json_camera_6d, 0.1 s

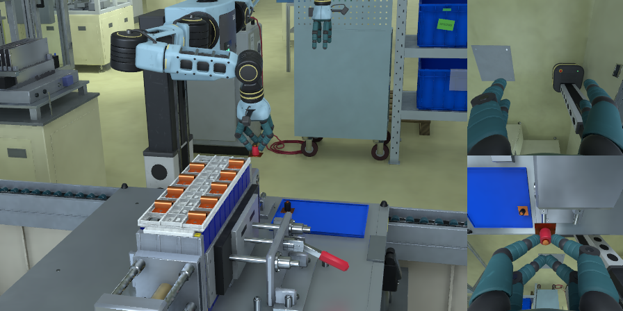R 61 -35 1723, 11 83 55, -97 -4 25, 13, tips 18 -14 130, 19 15 131, -19 7 130, -19 -5 130. L 317 -407 2347, 3 94 33, -25 32 -91, 112, tips 19 66 131, 19 -66 131, -19 -66 131, -19 66 131. Base. Camera 734, -3 -94 -33
{"right": {"position": [0.061, -0.035, 1.723], "rotation": [-0.226, 0.558, -0.799, -0.968, -0.039, 0.246], "gripper": 0.013, "thumb": [0.018, -0.014, 0.130], "index": [0.019, 0.015, 0.131], "middle": [-0.019, 0.007, 0.130], "ring": [-0.019, -0.005, 0.130]}, "left": {"position": [0.317, -0.407, 2.347], "rotation": [0.968, 0.054, -0.246, -0.250, 0.325, -0.912], "gripper": 0.112, "thumb": [0.019, 0.066, 0.131], "index": [0.019, -0.066, 0.131], "middle": [-0.019, -0.066, 0.131], "ring": [-0.019, 0.066, 0.131]}, "base": [0.000, 0.000, 0.000]}

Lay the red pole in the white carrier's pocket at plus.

{"right": {"position": [0.014, -0.053, 1.677], "rotation": [-0.226, 0.560, -0.797, -0.969, -0.048, 0.241], "gripper": 0.000, "thumb": [0.018, -0.006, 0.128], "index": [0.019, 0.002, 0.126], "middle": [-0.019, -0.004, 0.125], "ring": [-0.019, 0.006, 0.125]}, "left": {"position": [0.317, -0.407, 2.347], "rotation": [0.968, 0.052, -0.247, -0.250, 0.325, -0.912], "gripper": 0.112, "thumb": [0.019, 0.066, 0.131], "index": [0.019, -0.066, 0.131], "middle": [-0.019, -0.066, 0.131], "ring": [-0.019, 0.066, 0.131]}, "base": [0.000, 0.000, 0.000]}
